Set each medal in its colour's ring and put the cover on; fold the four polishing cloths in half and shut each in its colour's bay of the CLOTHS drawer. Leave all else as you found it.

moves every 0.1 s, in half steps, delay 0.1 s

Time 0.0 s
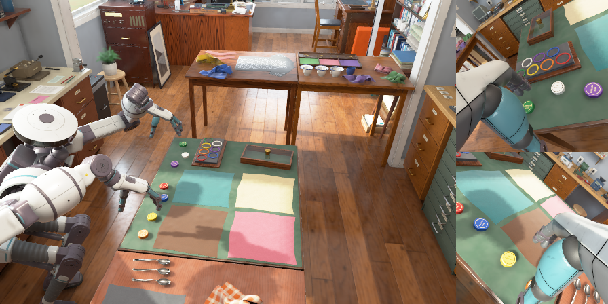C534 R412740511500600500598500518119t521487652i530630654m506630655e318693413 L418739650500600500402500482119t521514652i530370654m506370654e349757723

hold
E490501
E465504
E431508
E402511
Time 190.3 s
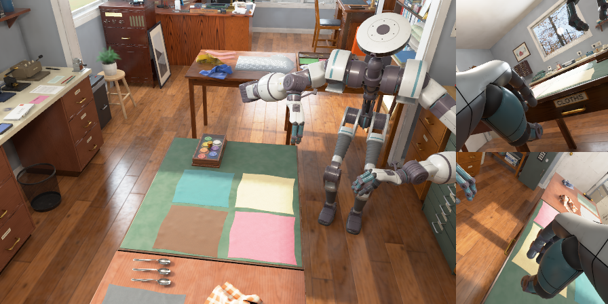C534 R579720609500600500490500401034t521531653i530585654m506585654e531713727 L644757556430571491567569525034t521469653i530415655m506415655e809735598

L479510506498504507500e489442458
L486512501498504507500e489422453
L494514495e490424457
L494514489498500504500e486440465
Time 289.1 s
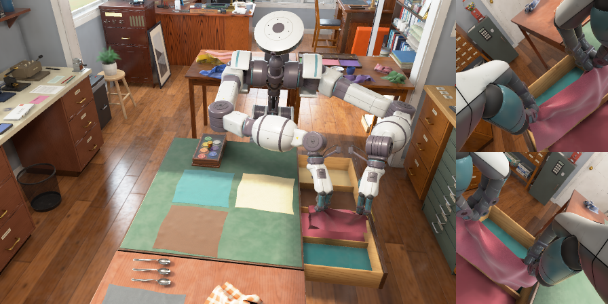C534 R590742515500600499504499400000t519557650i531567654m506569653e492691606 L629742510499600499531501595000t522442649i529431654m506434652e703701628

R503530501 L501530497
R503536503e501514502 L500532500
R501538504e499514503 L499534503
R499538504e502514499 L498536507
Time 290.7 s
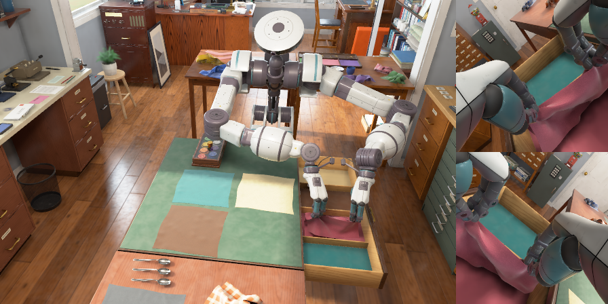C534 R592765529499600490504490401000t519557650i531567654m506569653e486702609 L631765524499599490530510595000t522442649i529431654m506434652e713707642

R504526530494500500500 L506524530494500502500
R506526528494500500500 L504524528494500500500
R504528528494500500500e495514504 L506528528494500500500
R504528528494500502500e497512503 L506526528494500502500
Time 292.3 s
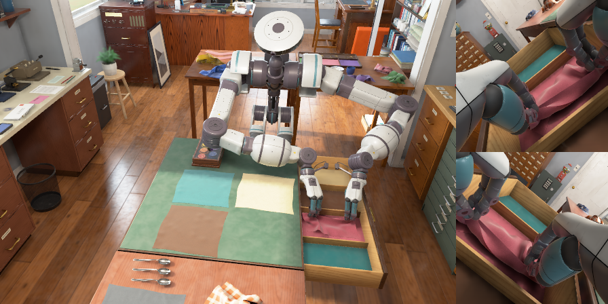C534 R595782548497597475505475403000t520557650i531567654m506568653e483716612 L634782543496597475530525592000t522442649i529431654m506434652e723709660

L500502500500500500500
hold
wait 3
R499494496 L499494496
R499488492e501484496 L499486492
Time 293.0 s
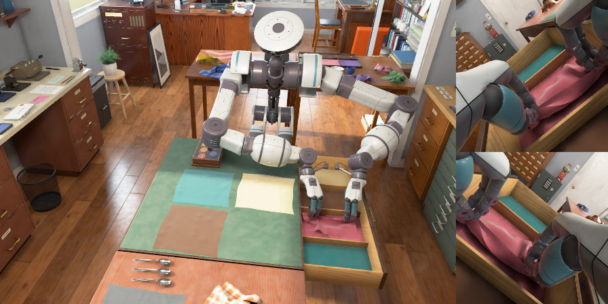C534 R595783548497597475505475403000t520557650i531567654m506568653e483716612 L634782543496597475530525592000t522442649i529431654m506434652e723709660

R499480485502500499500e501482496 L498480488502500499500
R498476484e501484496 L499478485
R498474482502500499500e499484496 L498472484502500499500
R497468480502500499500e499482496 L498468482504500499500
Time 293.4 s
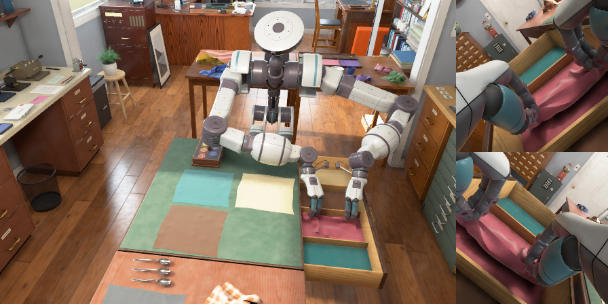C534 R594779546497597476505476403000t520557650i531567654m506568653e483713612 L633779540496597475530525592000t522442649i529431654m506434652e722709659

R496460476504500499500e498476494 L498460477
R494456472e498472494 L497456473504500499500
R494456470504500499500e500472494 L494454470
R496458470 L493456469504500501500
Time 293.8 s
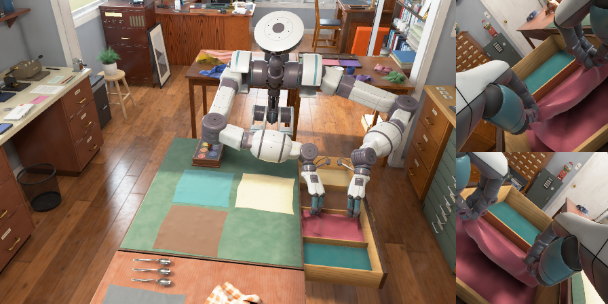C534 R594771541497598478505478403000t519557650i531567654m506568653e483708611 L633771536497597478530522593000t522442649i529431654m506434652e721707656

R493462469502500499500 L492462467
R494462466502500499500 L493462462502500499500e485492469
R493464462504500499500 L492464460502500499500
R492466460 L494464460502500499500
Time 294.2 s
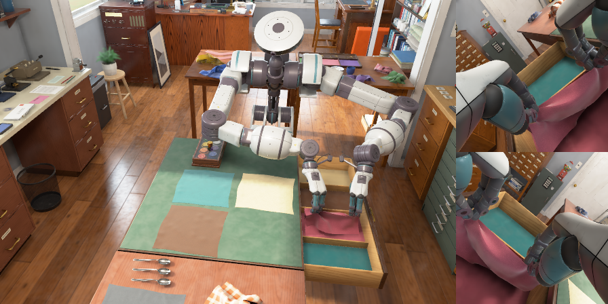C534 R592763534498598480505480402000t519557650i531567654m506568653e483704610 L631763529497598480531520593000t522442649i529431654m506434652e718706650

R494466460502500499500e509474495 L496466459502500499500
R497466461502500499500 L495466457502500499500
R496466459502500499500 L495464457502500499500
R493468458502500499500 L493468458502500499500
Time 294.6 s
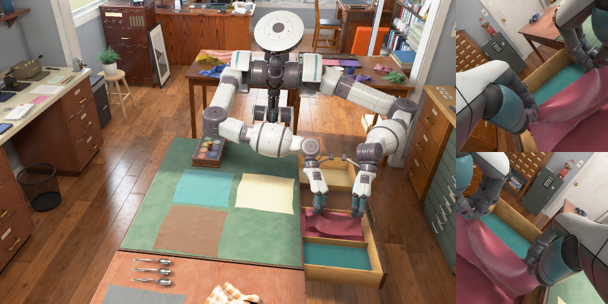C534 R591756526498598482505482402000t519557650i531567654m506568653e485699609 L630755520497598482531518593000t522442649i529431654m506434652e714705643

R495470455502500499500 L495472457502498499500
R497476455502500499500e519480493 L495478455502500499500
R494484453 L496484453502500499500
R493490451 L495490451
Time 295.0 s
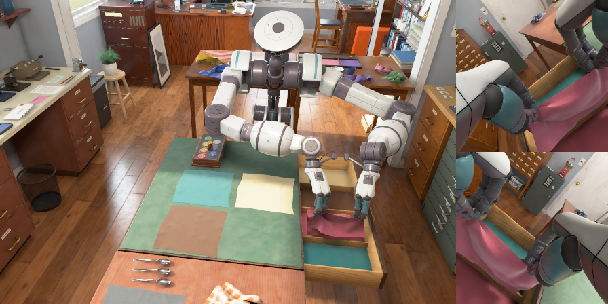C534 R590750517498599485505485401000t519557650i531567654m506568653e488695607 L629749511497599484531516594000t522442649i529431654m506434652e709705636

R493498450 L493496450
R493502450 L495502449e468500465
R490504448 L493504450
R493508450 L491504450
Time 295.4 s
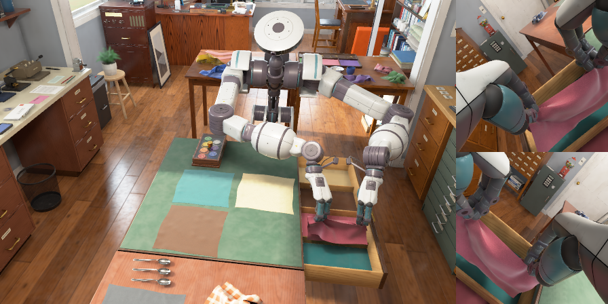C534 R589749506498599485505485401000t519557650i531567654m506568653e492695607 L628748501497599485531515594000t522442649i529431654m506434652e702706628

R495512455e530500494 L491510457
R499514460 L493512462
R500516470496500501500 L496516472496500499500
R498518477494502500500 L501520478494500500500
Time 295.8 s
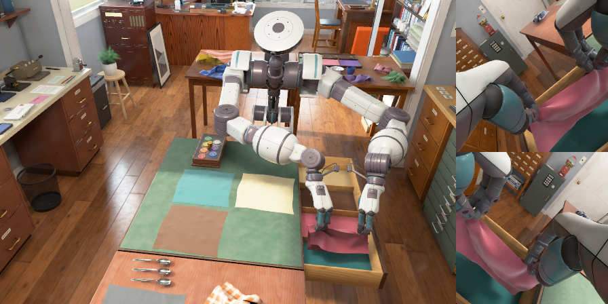C534 R588751497498599485505485401000t519557650i531567654m506568653e498695606 L626750491497599485531515594000t522442649i529431654m506434652e695707622

R498520484494500500500 L501524485494500500500
R498522488494500500500 L500524487494500500500
R497522492494500502500 L499520490
R498520494 L500518494496498499500
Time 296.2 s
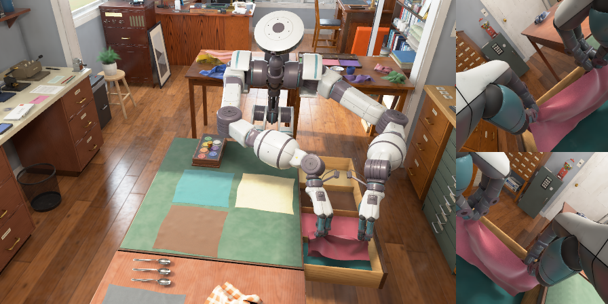C534 R587755492498598482504482402000t519557650i531567654m506568653e501698606 L626755487497598481531519593000t522442649i529431654m506434652e693710621

R501514502496500499500 L503514503
R501512510 L505514513498500501500
R502514518 L505516520498500501500
R504518524498500501500 L502520523e517504517
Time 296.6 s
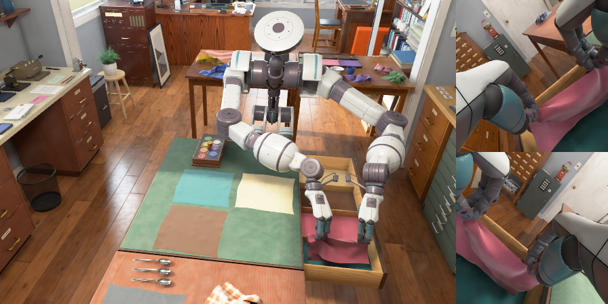C534 R587759493497598479505479402000t519557650i531567654m506568653e500700606 L626758488497598479530521593000t522442649i529431654m506434652e694711622

R506524528 L503524527498500501500e520504520
R506526530498500501500 L504526530496500501500e523506524
R505528532498500501500e484512503 L505530532
R503528533496500501500e482510504 L505528532498502501500
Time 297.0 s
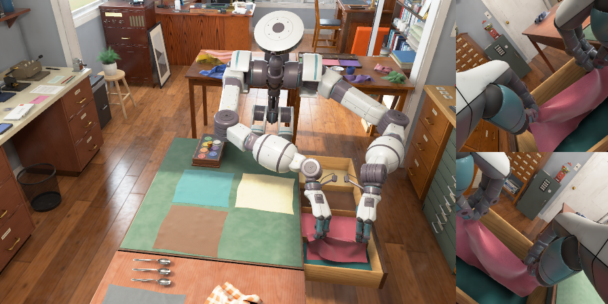C534 R588763498497597478505478403000t520557650i531567654m506568653e497703607 L627763493497597477530523593000t522442649i529431654m506434652e698713627

R502526531 L505526532498502501500
R503524531498500501500 L501528534498500501500
R504524535 L501524534
R505526537 L502524535498500501500
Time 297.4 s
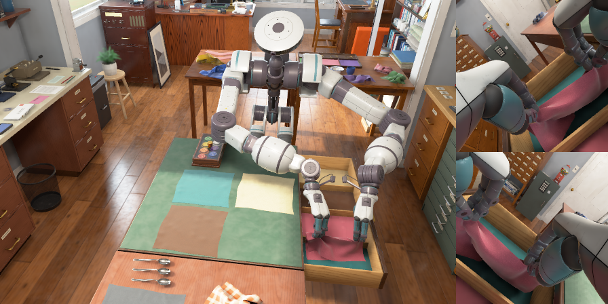C534 R589768505497597475505475403000t520557650i531567654m506568653e494706608 L628768500496597475530525592000t522442649i529431654m506434652e703715632

R506522536500500500500e489512504 L505520537
R506518534e489508504 L506520534
R504510522e494504502 L503510520
L501506508
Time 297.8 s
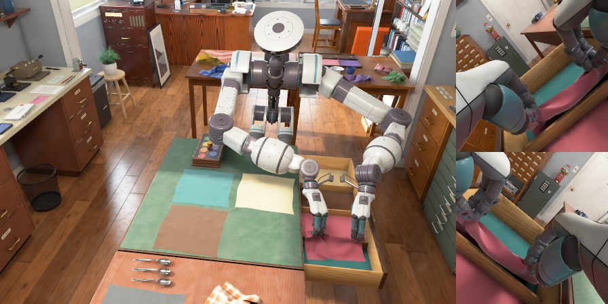C534 R590773512497597475505475403000t519557650i531567654m506568653e491709609 L629773507496596474530526592000t522442649i529431654m506434652e707716637

hold
hold
hold
hold
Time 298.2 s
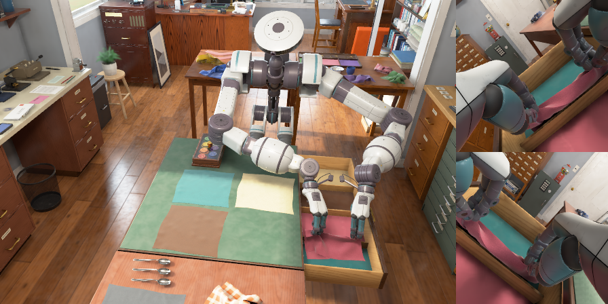C534 R590774513497597475505475403000t520557650i531567654m506568653e490709609 L629774508496597474530526592000t522442649i529431654m506434652e707716638

hold
R501502502 L501500502
R503508516 L502508516
R507514531 L504514530
R506516540 L505516538
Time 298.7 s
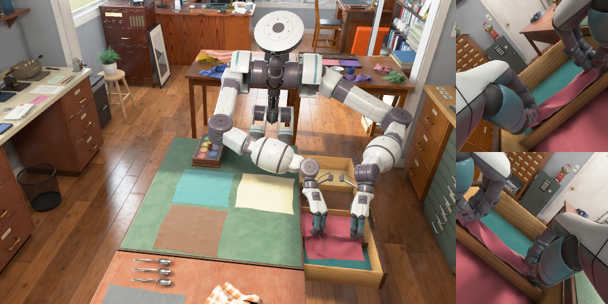C534 R591775515497597475505475403000t520557650i531567654m506568653e490709609 L629775510496597474530525592000t522442649i529431654m506434652e708716639

R506514540e489506504 L505514538
R504512541e488502502 L506512540
R504510541e489504504 L505510543
R504510541e489508504 L507506542
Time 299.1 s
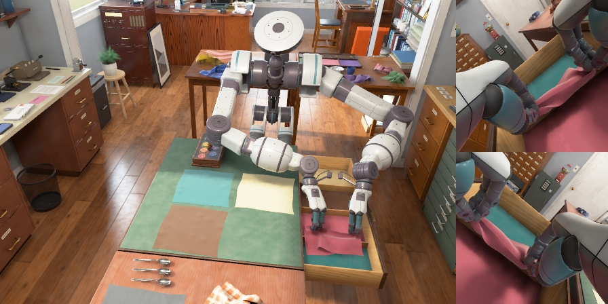C534 R592777524497597475505475403000t520557650i531567654m506568653e488711610 L630777519496597474530526592000t522442649i529431654m506434652e712716645

R504508541e491508503 L508504542
R504510541e491512505 L506508540
R503508539e493508505 L505508538
R505508538e495506504 L505510538
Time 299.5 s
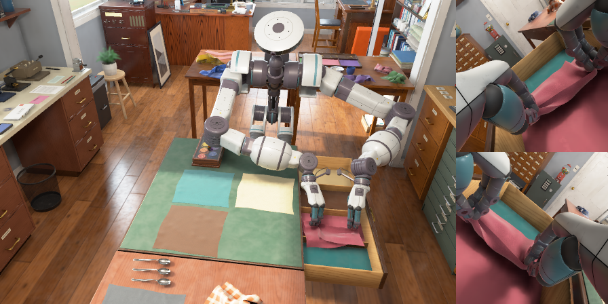C534 R593779532497597475505475403000t520557650i531567654m506568653e485714611 L631778527496596474530526592000t522442649i529431654m506434652e716714651

R506510540e494506502 L506508540
R506508540 L504508541
R503508539 L507510538
R504508535 L505508532
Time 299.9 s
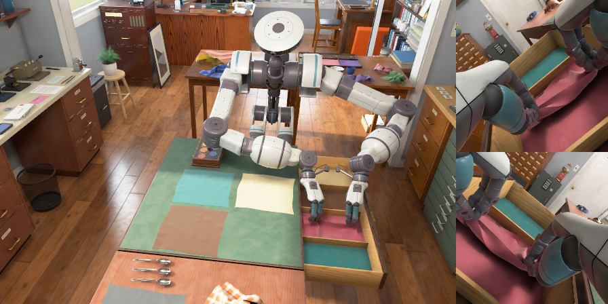C534 R594781541497597475505475403000t520557650i531567654m506568653e484715612 L633780536496597474530526592000t522442649i529431654m506434652e720713656

R502508531 L502510531
R503506527e501504502 L502508525
R503506520 L501506521
R503504516 L504504518
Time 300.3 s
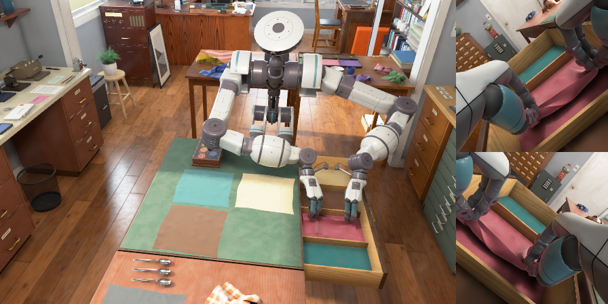C534 R594782547497597475505475403000t520557650i531567654m506568653e483717613 L633782542496597474530526592000t522442649i529431654m506434652e722711660

R502502512 L505504513
R500500506 L503502508
hold
hold
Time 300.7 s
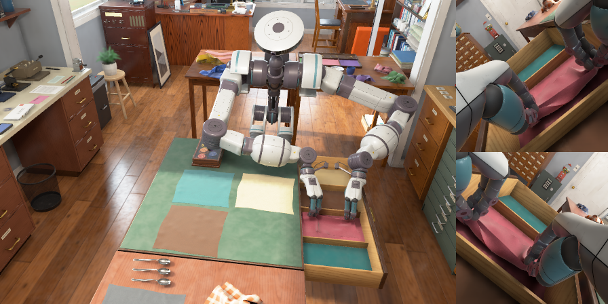C534 R595783549497597475505475403000t519557650i531567654m506568653e483718613 L634782544496597474530526592000t522442649i529431654m506434652e723710662

hold
Rt506524488i498482491m500492496 Lt503479490i500520491m501506497
Rt504506497i498494497m500500499 Lt501496498i501507496m500498500
Rt502485502i500509500m500509501 Lt500516503i501493500m500488502
Rt502478503i500513501m500512501 Lt499523504i501488500m500485502
Rt503477503i500514501m500512501 Lt500526504i500489501m500486502
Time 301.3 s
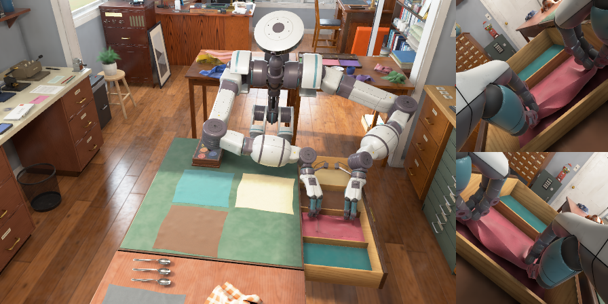C534 R595783549497597475505475403001t520551651i530571653m506573653e483718613 L634783544496597474530526592000t522448650i529429653m506427653e723710662

Rt501487502i500508501m500506501 Lt500513502m500494501
Rt500496501 Lt500504500
Ri500499500 Lm500501500
R501500502
R501498502 L501498502
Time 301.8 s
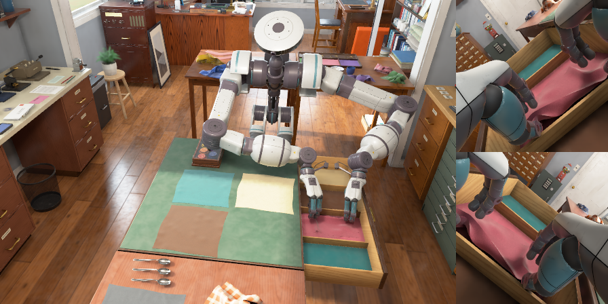C534 R595783549497597475505475403027t521535653i530582654m506582655e483718613 L634782544496597474530526592026t521465653i529419654m506418655e723710662

R501496502t500500499 L501496502t500500501
R501494504t500499500 L501494502
R501494504t501500500 L501494504
R501492504t500500501 L501492504
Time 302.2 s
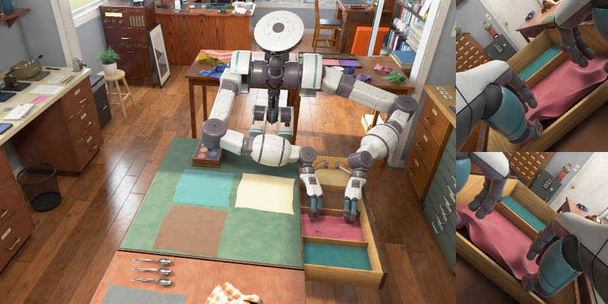C534 R595782550497597475505475403026t521535653i530581654m506582655e483718613 L634782545496597474530526592026t521465654i529419654m506419654e723710662

R499490504e499488496 L502490506
R500486506 L503484508
R499478504t500497500i500504500m500503500 L502478506502500499500t500503499i500497500m500497500
R501470502504500499500t500493499i500507500m500507499 L499472503504500499500t500507499i500493500m500494500e503480497
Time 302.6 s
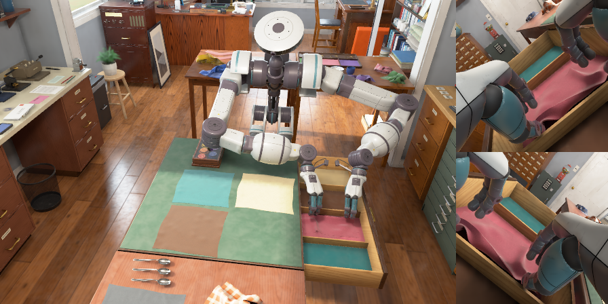C534 R595779551497597475505475403027t521534654i530581654m506582655e482716613 L634779546496597474530526592026t521465654i529419654m506419654e724709663

R499462498506500500500t500490499i500510500m500510499 L499462498506500500500t500510500i500490500m500491500
R498452494508500499500t500491500i500509500m500509500 L500452494508500499500t500510500i500490500m500491500
R498444488510500499500t500494500e499466492 L500444487512500498500
R498442482514500497500e499458490 L500440481515500499500
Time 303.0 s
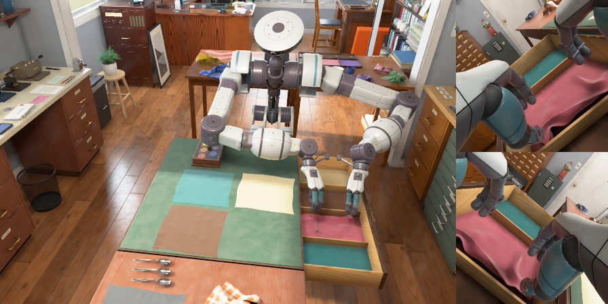C534 R595771550497598479505479402047t521525653i530592654m506592654e482712612 L634771545497598479530521593047t521475653i529408654m506409655e725705662

R496440476514500497500 L502440476515500499500
R495446474515500499500 L501444474514500497500
R494450477513500500500 L500448475512500498500
R495462480510500499500 L496456478510500499500
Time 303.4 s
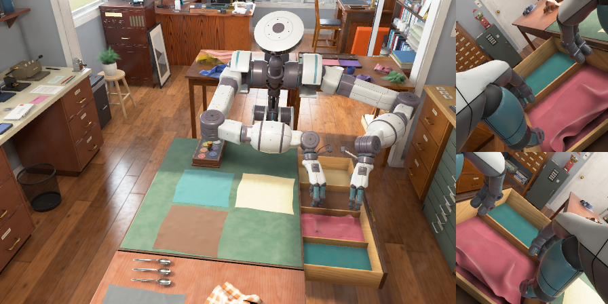C534 R594759546498599489505489401050t521523653i530593654m506593654e481704610 L634758541498599489531511595050t521477653i529406654m506407655e723703657

R497472484508500497500 L498468484508500499500
R499480490506500498500e501482497 L497478491
R498488494 L498486494502500499500
hold
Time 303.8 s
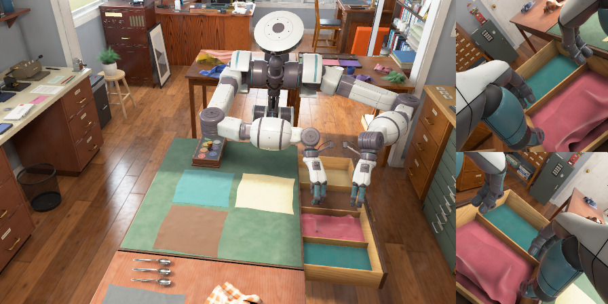C534 R593753543499600494504495400050t521523653i530593654m506593654e482701610 L634752538498600494531506595050t521477653i529406654m506407655e720702652

R500500500
hold
hold
R492490503502502499500t500497500i500502500m500502500 L494492502502498499500t500503500i500498500m500497500
R482480504503504501500 L486482503504496499500
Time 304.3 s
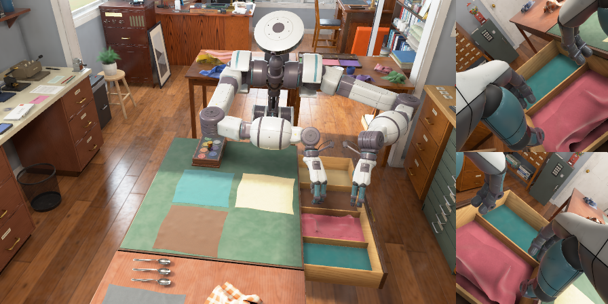C534 R593753543500600495504495400050t521523653i530593654m506593654e482700609 L634752538499600494531506595050t521477653i529406654m506407655e720702652

R472470506504504501500m500502500 L476470504504494499500
R465464508506506500500 L468464505506494500500
R451462511508508499500 L452462509508494499500
R441464513508508499500e452478513 L439466513508492499500e471498453
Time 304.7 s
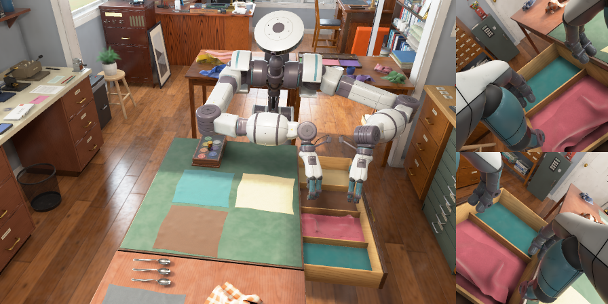C534 R587746545499600498500498400055t521520653i530595654m506596654e478697610 L628746539499600498527502596055t521480653i529405654m506404655e718702648

R422470515e435480521 L421476517e466502451
R411478517e422486530 L410484521e460508448
R403490520e413496537 L401492520e455516446
R402502522502500499500e411502542 L400498517e448518442
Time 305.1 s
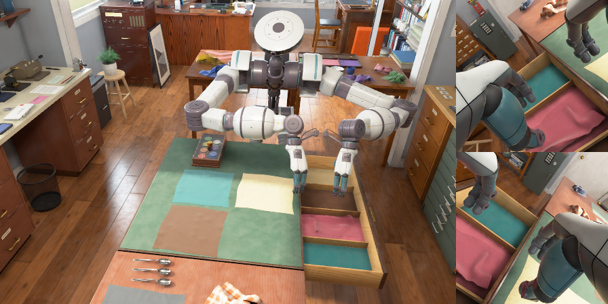C534 R570741549500600500497500400055t521520653i530595654m506596654e464694615 L612741543499600501524500597055t521480653i529405654m506404655e711703639

R401506520e413504548 L402506518e446520443
R402506518e416502551 L404508523e445518445
R400506518e419502554 L403504526e441518447
R401506520e421500558 L402500522e434518445
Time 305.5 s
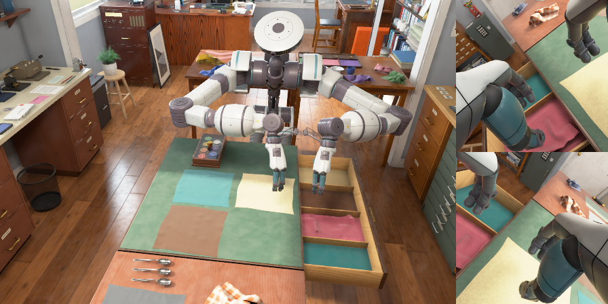C534 R550742553500600501498501400055t521520653i530595654m506596654e446695625 L591742548500600501524499597055t521480653i529405654m506404655e701707627

R401502520e424498561 L401498520e429514444
R399502521e425498565 L401498520e427510445
R399500521e425498571 L404496521
R398502523e431496573 L405500525
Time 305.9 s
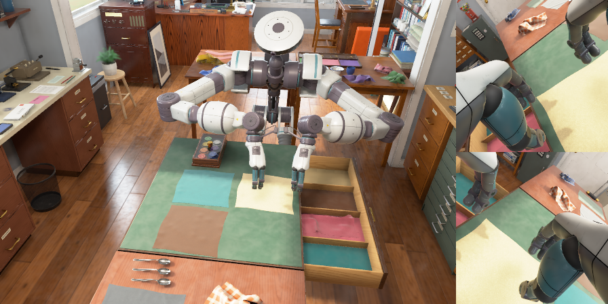C534 R529742557500600501498501400055t521520653i530595654m506596654e429694638 L571741552500600501524499597055t521480653i529405654m506404655e687710616

R400498523e437496573 L404502528
R402496524e441494574 L400506529
R402496524e443490578 L399502525
R400498523e446490581 L400500523
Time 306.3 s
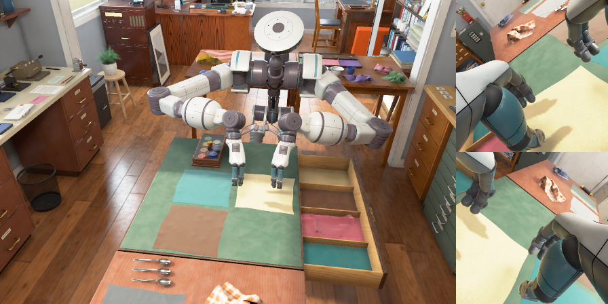C534 R508742562500600501498501400055t521520653i530595654m506596654e415694654 L550742558500600501524499597055t521480653i529405654m506404655e670713606

R397500522e452492581 L402500522
R400498523e454492584 L402504522
R402500524e459492582 L402506524
R404504523e463490581 L401502525
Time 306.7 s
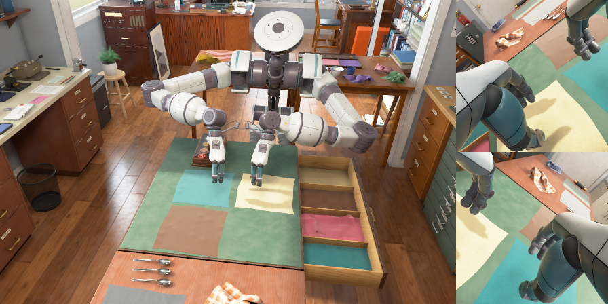C534 R487742567500600501498501400055t521520653i530595654m506596654e404692671 L529742562500600501524499597055t521480653i529405654m506404655e651714598

R404504521 L402502524
R403504520 L406506521
R411512517 L415514517500500500500e418504491
R422526513 L426524513e430504495
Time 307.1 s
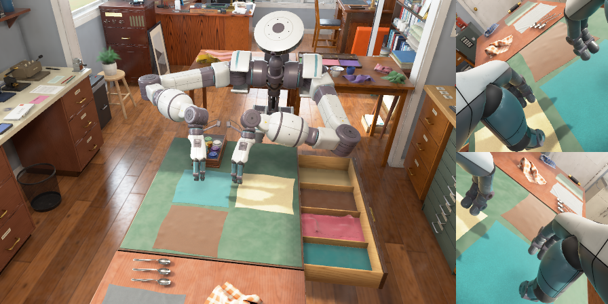C534 R467743572500600501498501400055t521520653i530595654m506596654e398690688 L509743567500600501524499597055t521480653i529405654m506404655e631715594

R438534509 L439532509
R450538509 L450536507
R461540510 L460536506
R469536509 L469532502
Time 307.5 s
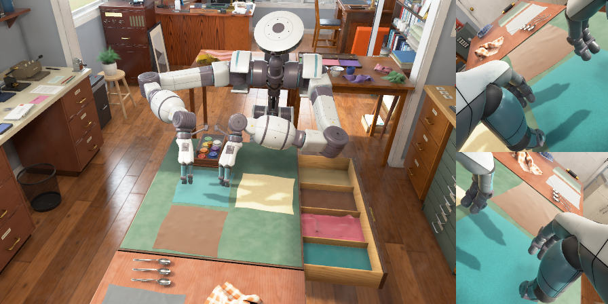C534 R454750574500600502498502400055t521520653i530595654m506596654e395691698 L497750569500600501524499597055t521480653i529405654m506404655e618717594

R479528505 L477526502
R486520503 L484520502
R492518503 L492520501
R498520505 L498522501
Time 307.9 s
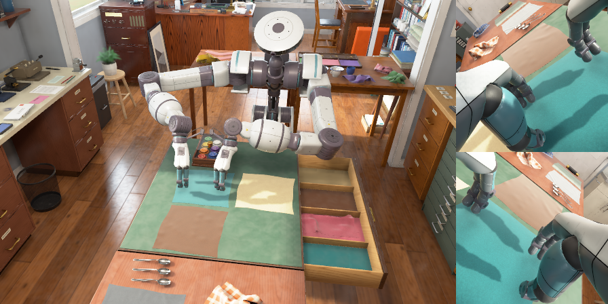C534 R450755575500600501498501400055t521520653i530595654m506596654e394692701 L492755570500600501524499597055t521480653i529405654m506404655e613720595

R499520504 L501522497
R499516503 L501518497e503500501
R498510501 Le502496499
hold
